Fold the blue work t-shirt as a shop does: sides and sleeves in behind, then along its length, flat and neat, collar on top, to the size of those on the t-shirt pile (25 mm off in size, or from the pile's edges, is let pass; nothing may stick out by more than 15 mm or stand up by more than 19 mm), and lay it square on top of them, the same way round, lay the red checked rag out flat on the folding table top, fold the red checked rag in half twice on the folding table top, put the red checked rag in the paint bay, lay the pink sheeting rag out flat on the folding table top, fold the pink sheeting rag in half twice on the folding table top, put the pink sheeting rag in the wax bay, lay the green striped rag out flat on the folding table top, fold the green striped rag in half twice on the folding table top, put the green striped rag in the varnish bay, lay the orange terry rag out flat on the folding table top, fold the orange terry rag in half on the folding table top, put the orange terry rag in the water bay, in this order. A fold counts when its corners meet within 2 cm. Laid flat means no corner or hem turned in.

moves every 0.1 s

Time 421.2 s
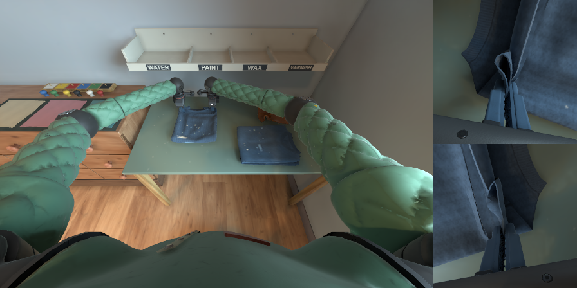C553 R493664458500598518502482598004e583587360 L441666458500599517499517401004e374589343 E500552

hold
hold
hold
hold
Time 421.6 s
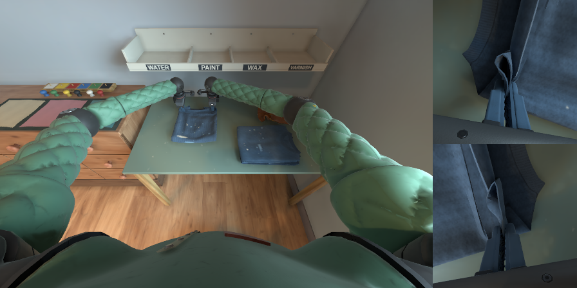C553 R493664459501599517502483598004e582587360 L441666459499599517499517401004e374588344 E500552

hold
hold
hold
hold
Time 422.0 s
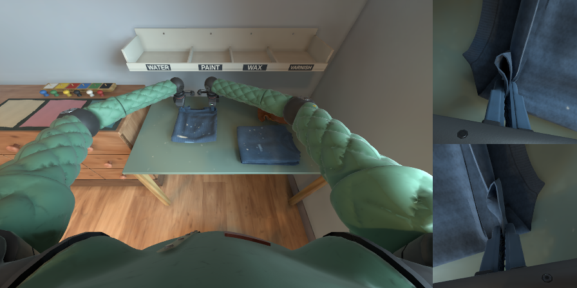C553 R493664459501599517502483599004e582587360 L441666459499599517499517401004e374588344 E500552

R501498499501500500514 L501498499501500500514
R501500500501500500505 L500499500501500500505
R500501501501500500516 L500500501502500500516
R500501502502500500500 L500501503503500500500
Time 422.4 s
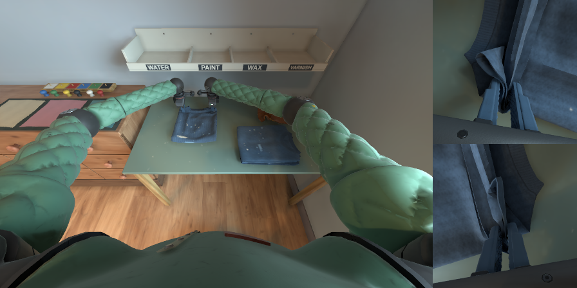C553 R493665460501598518502482598020e582587360 L441666460500598519499519402020e374588343 E500552

R501502505504500500515 L500502505503500500509
R501502511505500500500 L501501510504500500500
R501500515505500500500e480501502 L501500514505500500500
R501498513506500501500e484500502 L500499514507499500500
